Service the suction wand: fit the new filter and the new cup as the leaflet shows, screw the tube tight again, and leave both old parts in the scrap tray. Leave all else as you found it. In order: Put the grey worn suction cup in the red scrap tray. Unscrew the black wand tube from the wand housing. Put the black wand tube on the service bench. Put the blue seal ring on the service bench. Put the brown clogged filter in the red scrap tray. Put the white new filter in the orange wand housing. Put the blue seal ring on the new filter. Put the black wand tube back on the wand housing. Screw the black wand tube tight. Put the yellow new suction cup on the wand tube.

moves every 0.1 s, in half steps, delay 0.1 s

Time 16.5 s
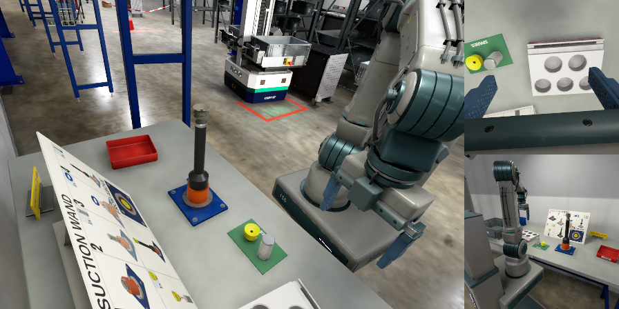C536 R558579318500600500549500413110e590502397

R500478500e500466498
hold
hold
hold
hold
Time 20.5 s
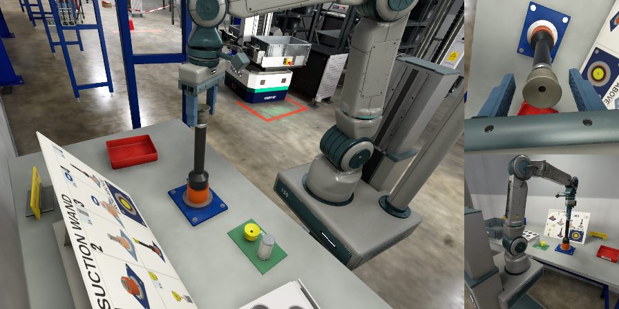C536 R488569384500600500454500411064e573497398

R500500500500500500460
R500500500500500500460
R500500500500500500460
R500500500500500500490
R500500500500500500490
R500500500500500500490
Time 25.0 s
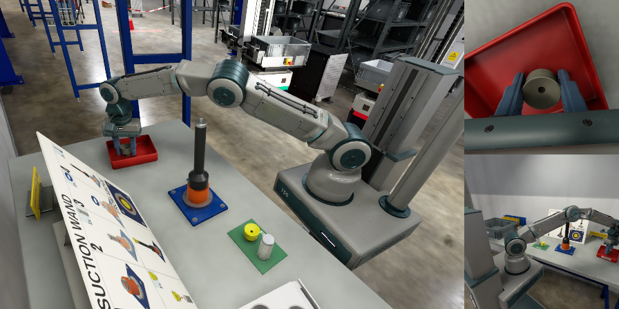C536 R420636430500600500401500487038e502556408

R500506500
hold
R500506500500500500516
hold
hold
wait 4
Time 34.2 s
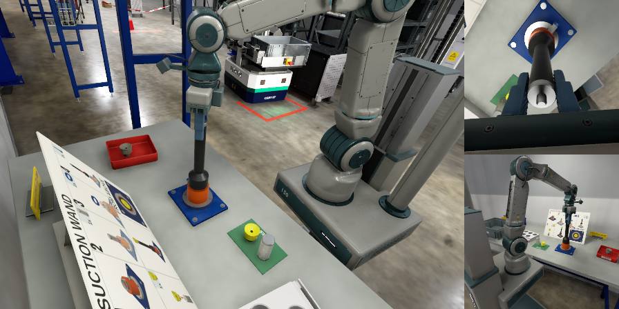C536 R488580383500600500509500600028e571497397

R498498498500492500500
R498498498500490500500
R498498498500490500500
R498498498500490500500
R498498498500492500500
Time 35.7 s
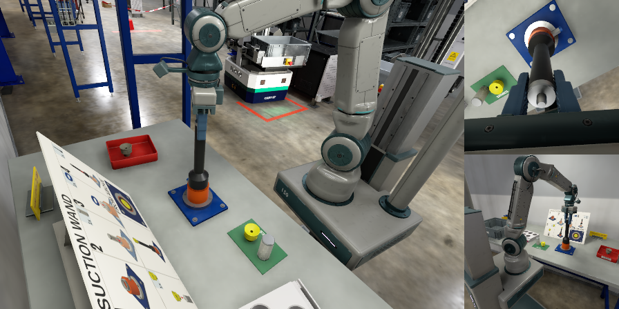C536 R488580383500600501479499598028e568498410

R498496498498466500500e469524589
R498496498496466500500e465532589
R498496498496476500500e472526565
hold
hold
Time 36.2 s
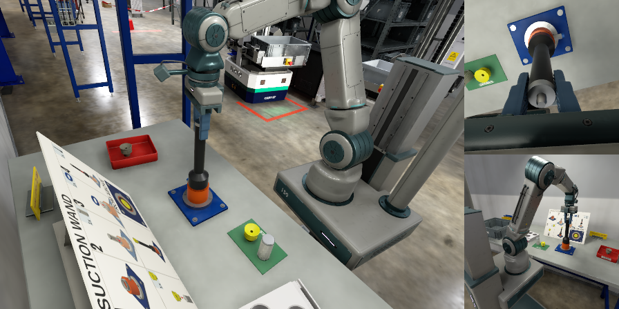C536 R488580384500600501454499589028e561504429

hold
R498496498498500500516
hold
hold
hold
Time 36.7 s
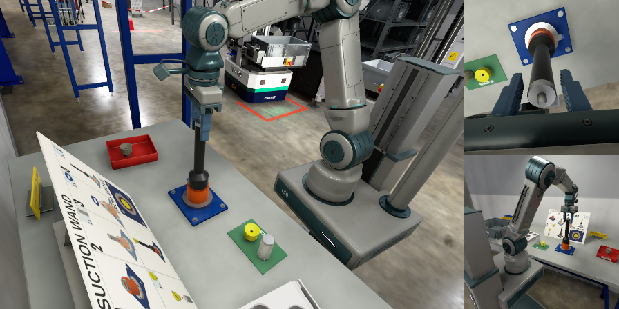C536 R487580383500600501453499588044e560504430

R500500500498510500500e498504506
R500500500500542500500
R500500500500574498500
R502500498500596498500
R500500500500608500500
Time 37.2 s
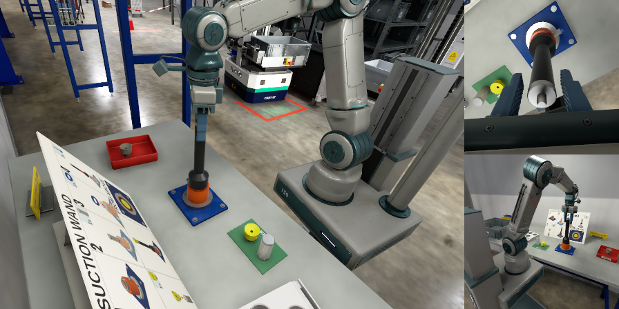C536 R487580383500600500489500599044e562503427

R500500502500614500500
R500500500500614498500e513490466
R500500500500614498500
R500500500500614500500
R500498500502614500500
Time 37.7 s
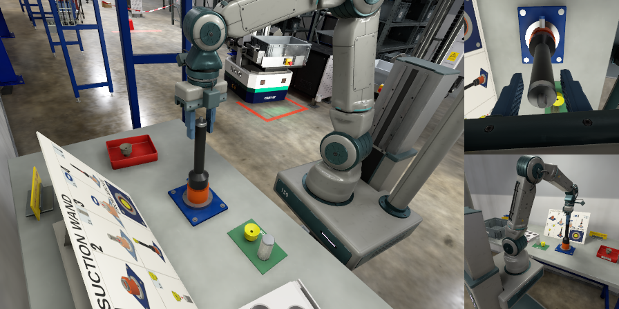C536 R487580383500600500580500560044e566499416

R500500500502614498500
R498500500500614498500
R500500500500614500500e504498492
R502500500500614500500
R500500502500614500500
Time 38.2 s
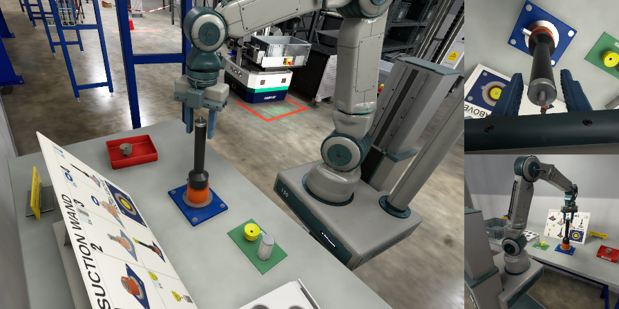C536 R487580383500600500592500461044e568498410

R500500500500614498500
R500500500500614498500
R500500500500614500500
R500500500500614500500
R502500500500614500500
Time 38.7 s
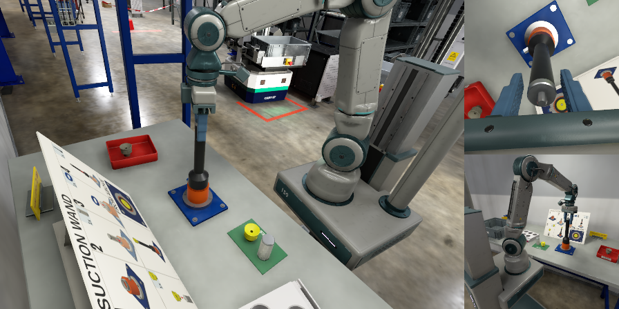C536 R487580383500600500513500401044e568498408

R500500500500614498500
R500500500500614498500e498500500
R500500500500614500500
R500500500500614500500
R500500498500614500500
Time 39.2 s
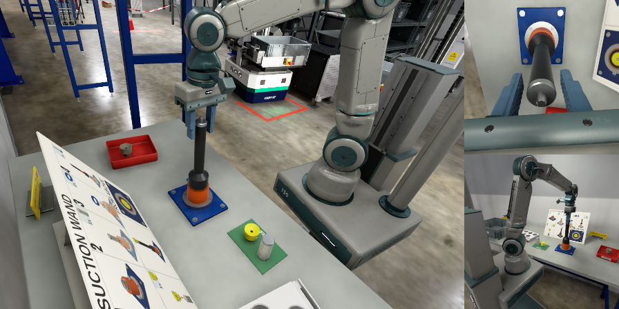C536 R488580384500600500421500439044e569498406

R498500500500614500500
R500500502500614500500
R500500500500614500500
R500500498500614500500
R500500500500614500500
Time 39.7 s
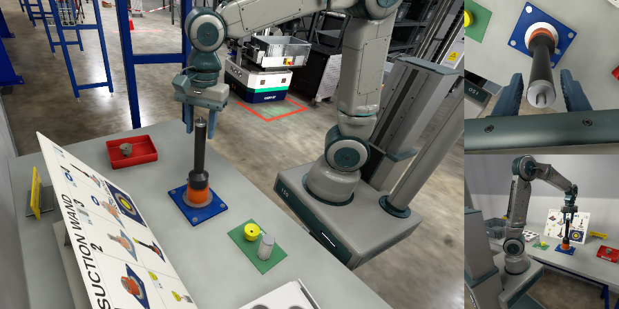C536 R488580383500600500404500528044e569498404

R500500500500602498500e498500504
R500500500500564500500
R498500502500528500500
R502500500500512500500
R500500500500510500500
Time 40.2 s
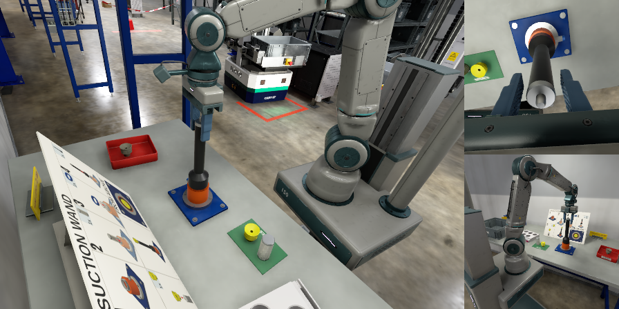C536 R487580383500600500447500585044e569498404

R500500500500510500500
R500500500500508500500
R500500500500510500500
R500500500500510500500
R500498500500510500500
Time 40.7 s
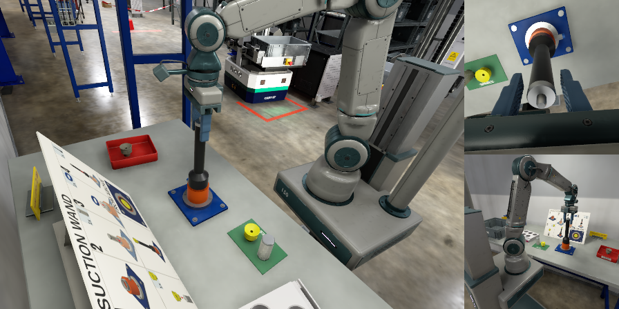C536 R487580383500600500455500589044e569498404

R500500500500510500500
R500500500500510500500
R500500500500510500500e500500492
R500500500500508500500e502500486
R500502498502508500500e501500482
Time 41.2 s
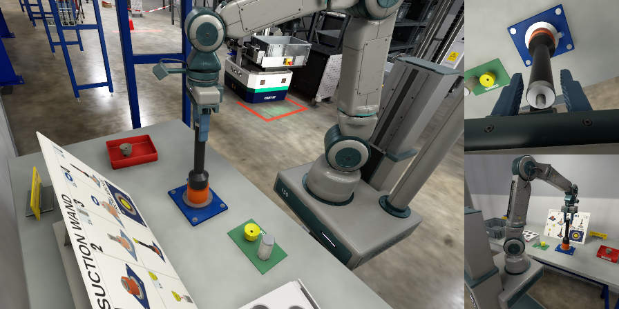C536 R487580383500600500463500593044e569498403

R500502500502510500500e501500476
R500500500500510500500e503500472
R500498500500510500500e505500472
R500498500500510500500e505500474
R500498500502508500500e505500478
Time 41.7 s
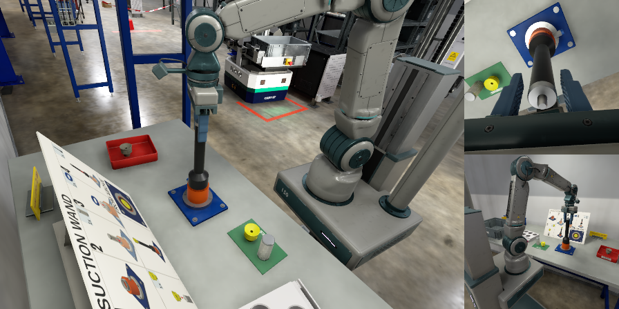C536 R487580383500600500472500596044e570498397

Re504500486
R500500502500502500500
hold
R500500500500500500460
R500500500500500500460
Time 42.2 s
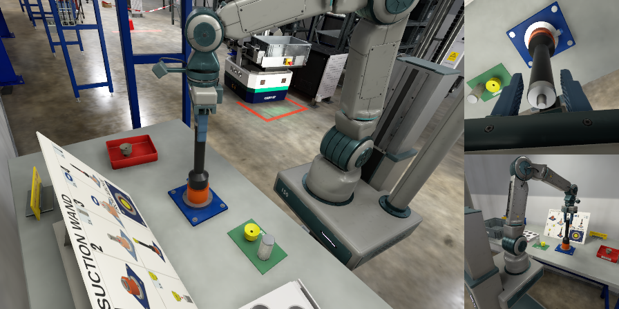C536 R487580383500600500474500597044e571498394

R500500500500500500460
R500500498500500500490
R500500500500500500490
R500500500500500500490
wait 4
R500500498500466500500
R500500498500430500500
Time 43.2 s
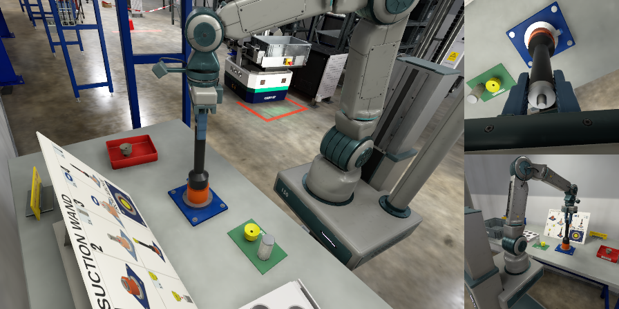C536 R487580383500600500474500597028e571498394

R500498500500404500500
R500498500500392500500
R500498500500386500500
R500498500500386500500
R500498500500386498500
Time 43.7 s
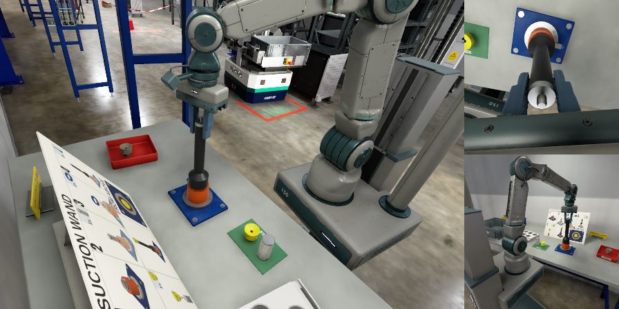C536 R487580383500600500411500545028e571497395

R500498500500386498500
R500498500500386498500
R498498500500386498500
R498498500500386498500
R498498500500386498500
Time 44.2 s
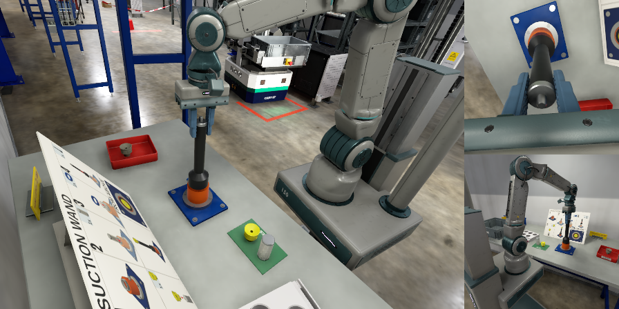C536 R488580383500600500416499446028e571497396

R498498500500386498500
R498498500502384498500
R498498500502384500500
R498498500502386500500
R498496500502386500500
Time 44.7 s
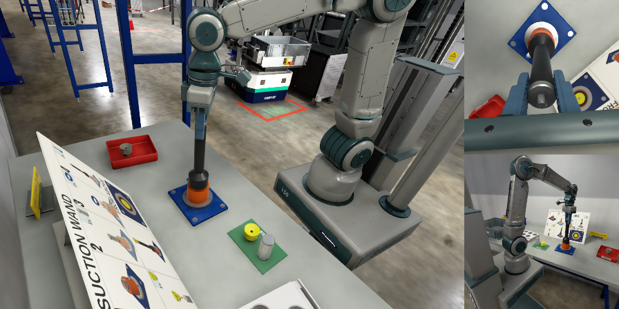C536 R488580383500600499505499400028e571497397

R498496498502386500500
R498496498502386500500
R498496498502386500500
R498496498502386500500
R498496498500384500500
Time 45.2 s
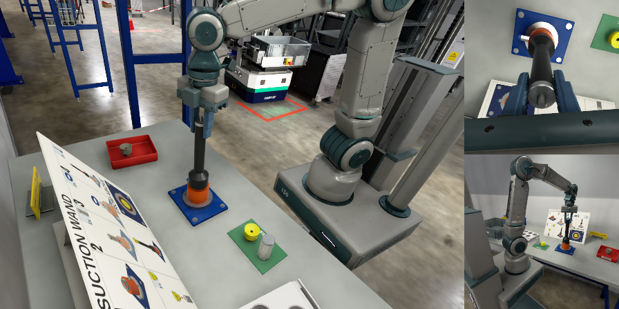C536 R488579384500600500589500454028e571497397

R498496496500384500500
R498496496500386500500
R500496496500386500500
R500496496500386500500
R500496496500384500500
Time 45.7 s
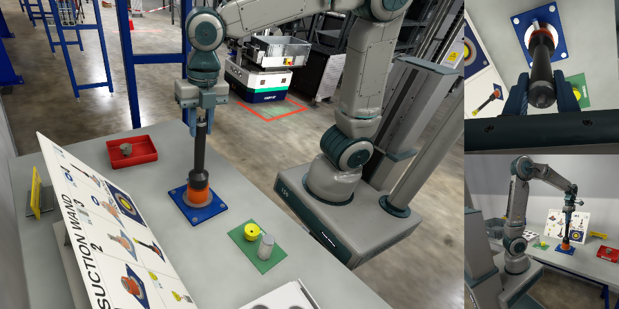C536 R488579384500600500584500554028e570497398

R500496496500392500500
R500496498500428500500
R500496498500466500500
R500496498500486500500
R500496498500490500500
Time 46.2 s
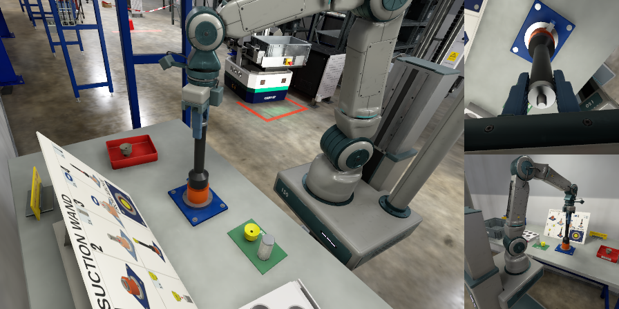C536 R487579383500600500525500597028e570497398

R500496498500490500500
R500496498500490500500
R500496498500490500500
R500496498500490500500
R500496498500490500500
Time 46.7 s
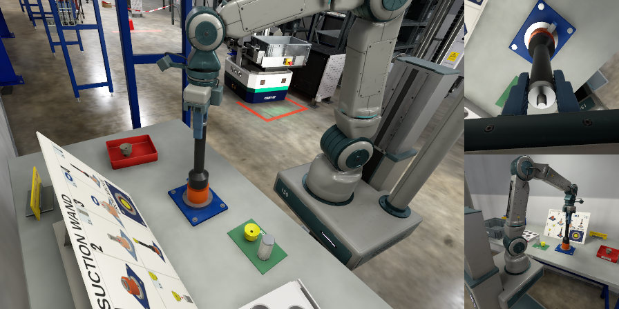C536 R487579383500600500516500599028e570497399

R500496498500490500500
R500496498500490500500
R500496498500490500500
R500496498500490500500
R500496498500490500500
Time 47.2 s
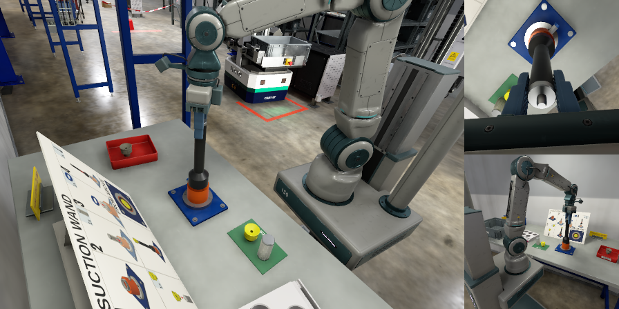C536 R487579383500600500506500600028e570497399

R500496498500490500500
R500496498500492500500
R500496498500492500500
R500496498500490500500e498500510
R500498498500490498500e495502518
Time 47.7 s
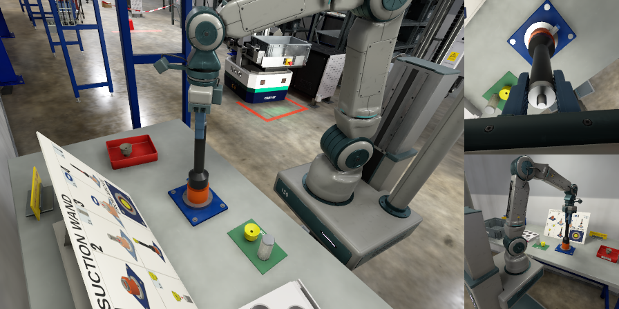C536 R487579383500600500497500600028e570497399

R500500498500490498500e493502524
R500498498498490498500e493502530
R500496500498490500500e493502536
R500496500498486500500e491504542
R500494500498482500500e490506550
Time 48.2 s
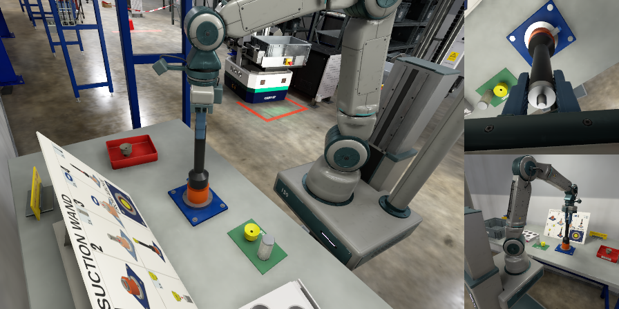C536 R487579383500600501487499599028e569498405

R500494498498480500500e488508554
R500494498498480500500e486510552
R500492498498480500500e486510550
R502492498498480500500e486512550
R502492498496480500500e484516551
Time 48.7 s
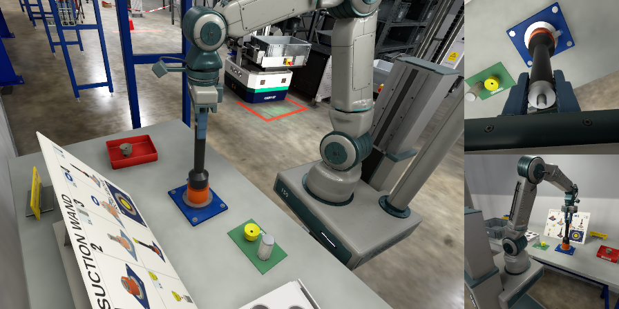C536 R487580383500600501470499595028e565500418

R500492498496480500500e481518549
R500492500498486500500e487514536
hold
R500492500498498500500
hold
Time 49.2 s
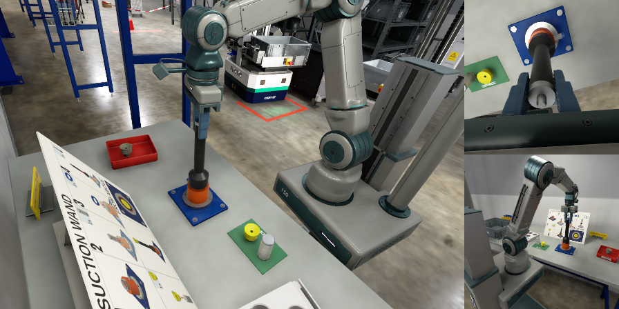C536 R487580383500600501457499590028e561504428

R500492500498500500516
hold
R502494500
hold
hold
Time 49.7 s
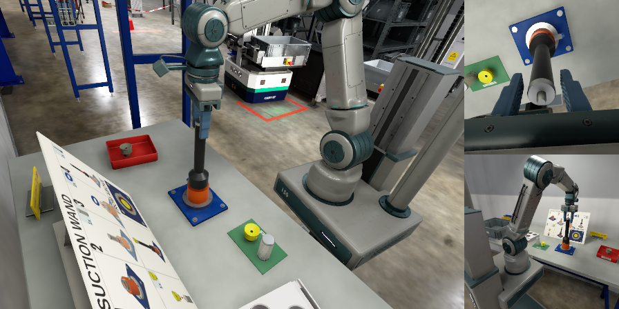C536 R487578383500600500457500590044e561503428

R502500500500524500500e500500498
R500500500500556500500
R500500500500584498500
R500500500500602498500
R500500500500612500500
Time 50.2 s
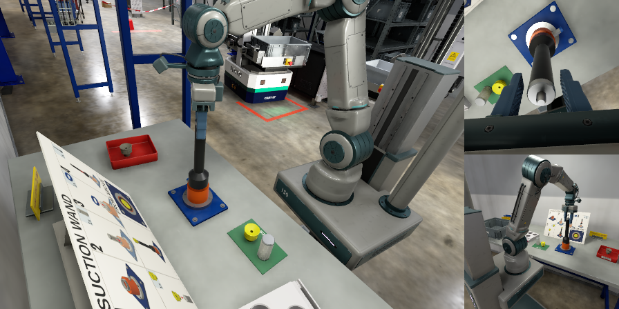C536 R487579383500600500491500600044e563502424

R500500500500614500500
R500500500500614498500
R500502500500614498500
R500502500502614498500
R502500500502614500500e504496486
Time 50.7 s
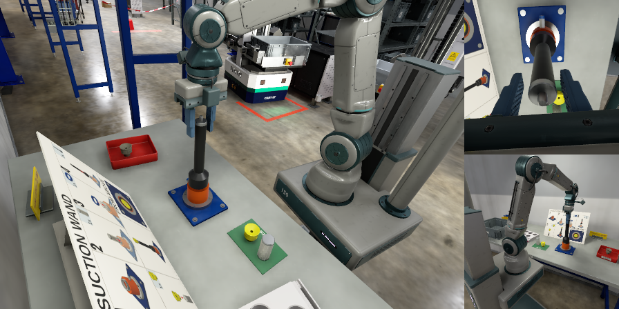C536 R487579383500600499581500558044e567499414

R500500500500614500500
R500500502500614500500
R500500500500614498500
R500500498500614498500
R500500500500614500500
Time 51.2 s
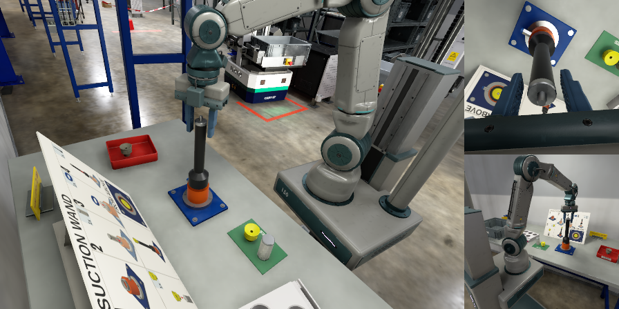C536 R488579383500600500591500459044e568498410

R500500500500614500500
R500500500500614500500
R498500500500614498500
R500500500500614498500e498502500
R500502500500614500500
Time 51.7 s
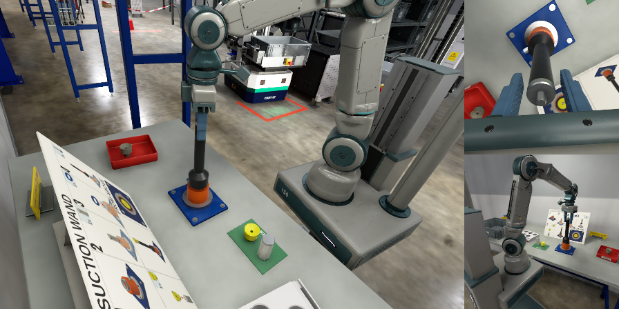C536 R487579383500600500510500401044e569498407

R500502502500614500500
R500500498500614500500
R500500500500614498500
R500500500500614498500
R500500500500614500500
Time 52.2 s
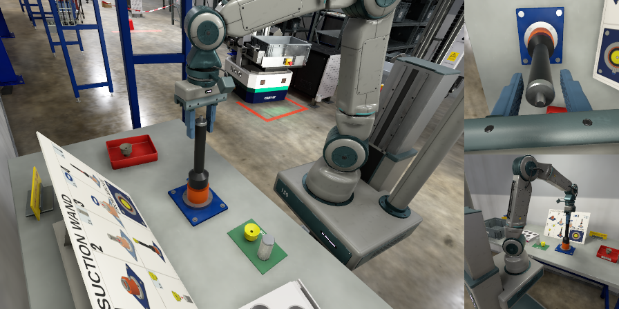C536 R487579383500600500419500441044e569498406

R500500500500614500500
R502500500500614500500
R500500500500614500500
R500500500500614500500e500500502
R500500500500614500500
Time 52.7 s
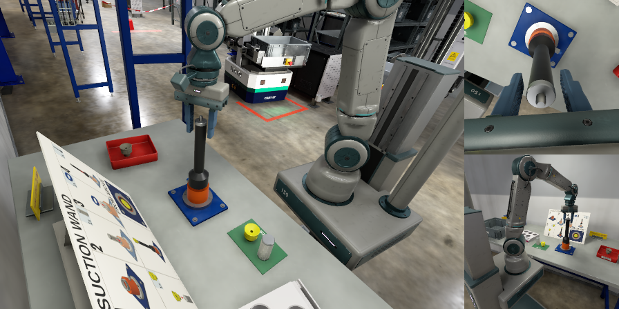C536 R487579383500600500408500540044e569498404

R500502502500584500500
R500500500500542500500
R500500500500518500500
R500500500500510500500
R500500500500510500500
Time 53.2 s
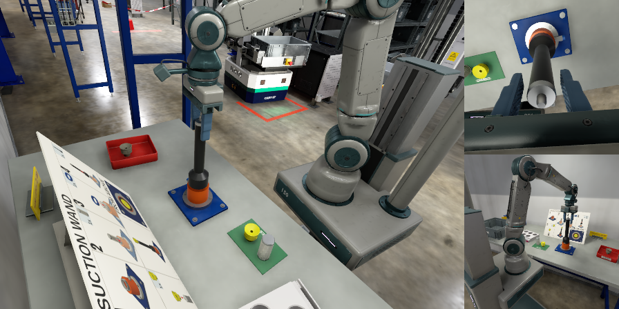C536 R487579383500600500449500586044e569498404

R500500500500510500500
R500500500500508500500
R500500500500508500500
R500498500500510500500
R500500500500510500500
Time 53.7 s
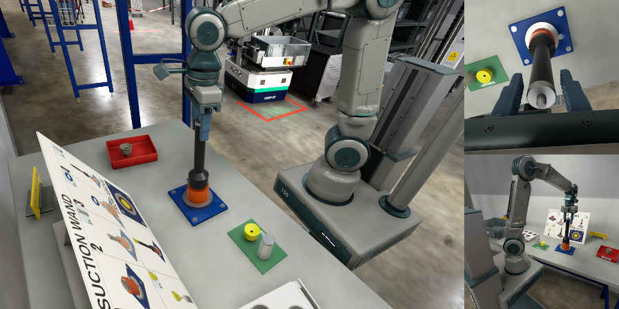C536 R487580383500600500456500590044e569498404

R500500500500510498500
R500502500502510498500e498500488
R500502500502508500500
R500500498500508500500e505498478
R500500502500510500500e505500474
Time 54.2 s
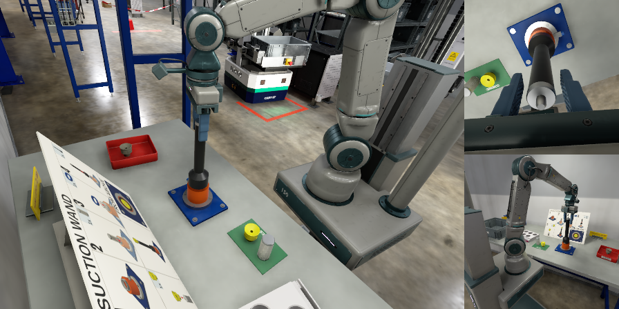C536 R487580383500600500465500594044e569498402

R500500498500510500500e505500470
R500498500502510500500e507500472
R500498500502510500500e505500472
R500498500500510502500e507500476
hold
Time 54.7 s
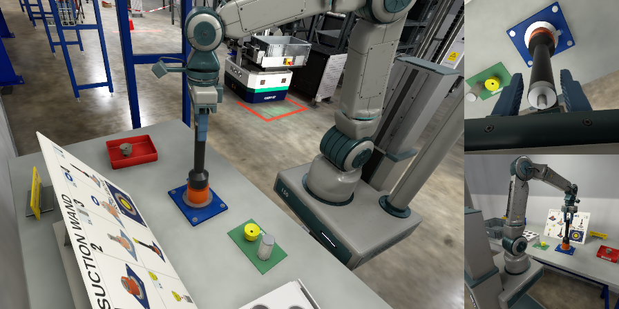C536 R487579383500600500473500596044e570498395

hold
hold
R500500500500500500460
R500500500500500500460
R500500500500500500462
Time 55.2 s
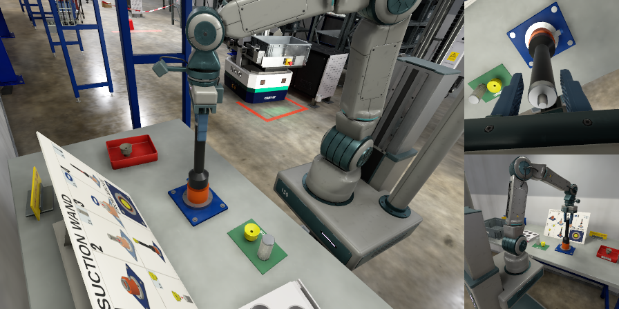C536 R487579383500600500476500597038e571497393

hold
hold
hold
R500500500500466500500
R500500500500430500500
R500500500500404498500
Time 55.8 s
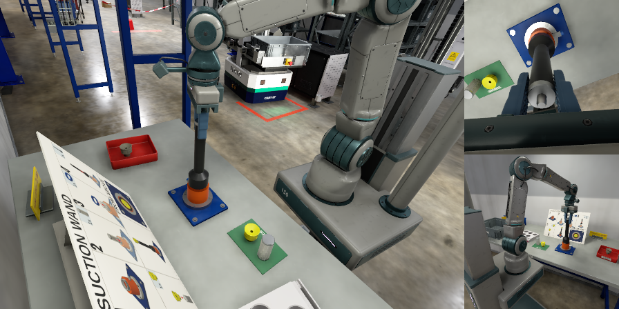C536 R487579383500600500460500592028e571497394

R500500500502392498500
R500500500500386500500
R500500500500386500500
R500500498500386500500
R498498500500386500500
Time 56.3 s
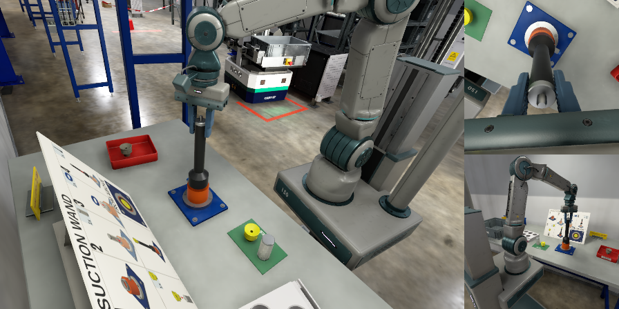C536 R488579383500600500401500517028e571497395

R498498500500386498500
R498498498500386498500
R498498498500386498500
R498498498500384498500
R498498498500384498500
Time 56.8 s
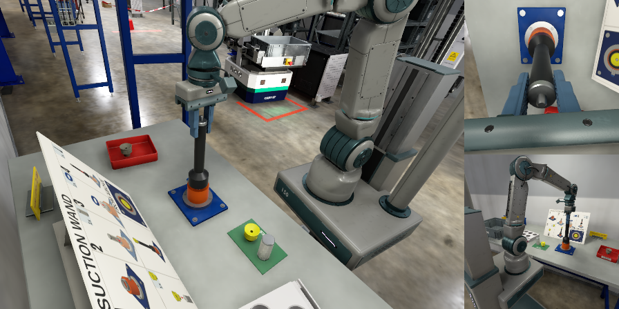C536 R488579383500600500436500423028e571497395

R498498498502386500500
R498498498502386500500
R496498498502386500500
R496498498502386500500
R496498498502386500500
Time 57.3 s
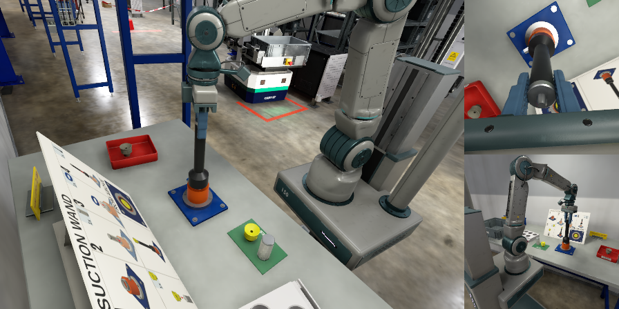C536 R488579383500600500534500406028e571497396

R496498498502386500500
R496498498500384500500
R496498498500384500500
R496498496500386500500
R496496496500386500500
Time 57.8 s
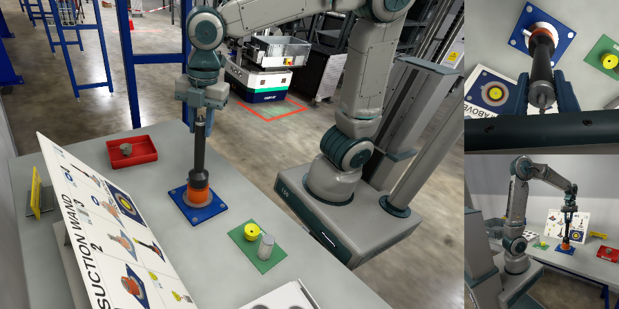C536 R488579384500600500598500483028e571497397

R498496496500386500500
R498496496500386500500
R498496496500384500500
R498496496500384500500
R498496496500392500500
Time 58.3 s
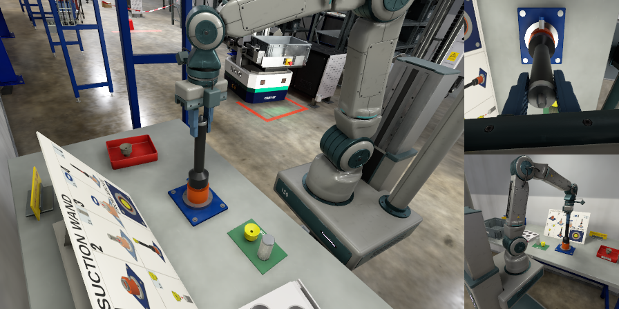C536 R487579384500600500564500576028e571497398

R498496496500428500500
R498496496500466500500
R498496498500486500500
R498496498500490500500
R498496498500492500500
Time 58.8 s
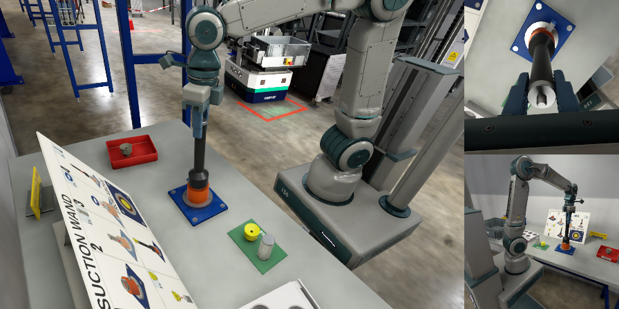C536 R487579383500600500523500597028e570497398

R498496496500492500500
R498496496500490500500
R498496496500490500500
R498496496500490500500
R498496498500490500500
